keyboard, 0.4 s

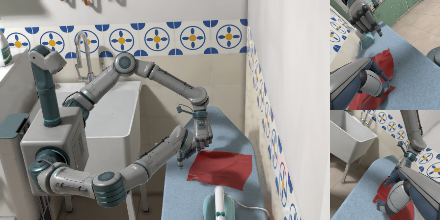R 0 1099 1532, -1 100 9, 16 -8 98, 22, tips 15 19 122, 15 76 123, 6 37 87, -8 31 78, -18 32 70. L 74 1161 1695, 0 100 9, -6 -9 99, 0, tips 15 -42 121, 17 -56 121, 7 -32 70, -8 -29 64, -17 -31 57. Camera 2081, -3 49 87, 100 6 0

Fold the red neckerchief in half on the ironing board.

R> d12 f10 s17 k5 e4 x1
